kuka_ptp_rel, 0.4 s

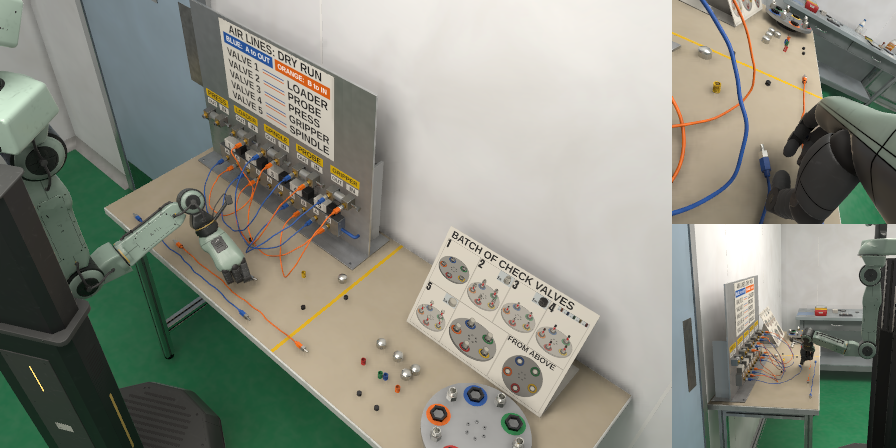R joints 36 -7 114 -38 -98 90, 308 -325 28, 13 -12 -98, -66 -75 0, 11, tips 22 35 129, 24 78 131, 8 52 90, -13 48 79. Torso joints 731. Base. Camera -844 -903 1464, 69 18 -70, 25 -97 0

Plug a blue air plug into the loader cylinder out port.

PTP_REL {A1 -0.20, A2 0.83, A3 -0.73, A4 -0.46, A5 -1.63, A6 2.00}
GRIP(13.5)
SET_thumb({thumb_x 0.0, thumb_y -2.3, thumb_z 0.3})
SET_index({index_x -0.5, index_y 2.6, index_z 0.0})
